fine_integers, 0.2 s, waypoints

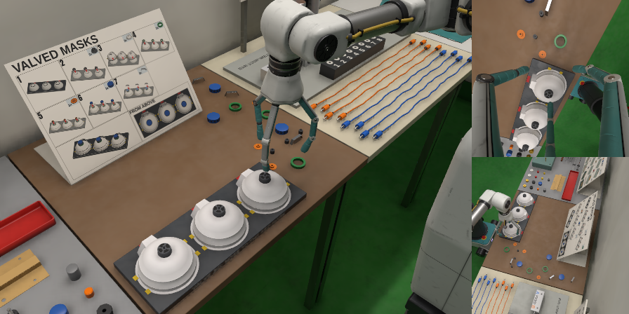R 446 -168 107, 0 0 -100, -99 17 0, 106, tips 0 -58 199, 52 30 200, -53 30 200. Base. Camera 11 396 719, 53 -53 -67, -71 -71 0
44631,-16823,10742,-20225,24037,-45,10632,0,-5778,19936,5232,2996,19963,-5254,3021,19965,0,0,0

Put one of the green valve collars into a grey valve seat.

44728,-22314,8920,-17604,26022,-22,8516,0,-4578,19936,4232,2396,19963,-4254,2421,19965,-2,-7,0
